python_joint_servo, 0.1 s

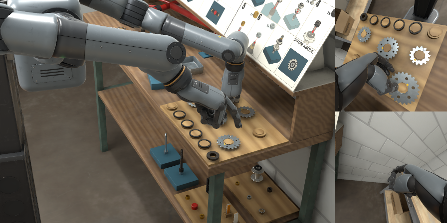R joints 64 147 -75 140 -96 36 -134, 378 -389 363, 9 -3 -100, 94 -34 9, 0, tips 35 77 95, 30 110 121, 6 40 65, -13 38 60. L joints 50 25 -54 56 58 -77 -75, 628 199 48, 19 54 -82, 27 78 57, 33, tips 17 -23 123, 26 -71 125, 6 -72 125, -13 -40 67. Torso joints 793. Base. Camera 53 -1368 1094, 19 81 -56, 97 -22 0
right.servo_j([1.122, 2.563, -1.307, 2.451, -1.674, 0.635, -2.347])
right.gripper.move(0.000)
right.move_thumb(0.035, 0.077, 0.095)
right.move_index(0.030, 0.110, 0.121)
right.move_middle(0.006, 0.040, 0.065)
right.move_ring(-0.013, 0.038, 0.060)
left.servo_j([0.865, 0.431, -0.943, 0.978, 1.018, -1.342, -1.316])
left.gripper.move(0.033)
left.move_thumb(0.017, -0.023, 0.123)
left.move_index(0.026, -0.071, 0.125)
left.move_middle(0.006, -0.072, 0.125)
left.move_ring(-0.013, -0.040, 0.067)
torso.move(0.793)
base.move(0.000, 0.000, 0.000)

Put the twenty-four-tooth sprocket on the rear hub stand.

right.move_thumb(0.035, 0.077, 0.094)
right.move_index(0.029, 0.110, 0.120)
left.servo_j([0.858, 0.435, -0.948, 0.988, 1.010, -1.336, -1.320])
left.move_middle(0.006, -0.071, 0.124)
left.move_ring(-0.013, -0.040, 0.066)
base.move(0.000, 0.000, 0.001)
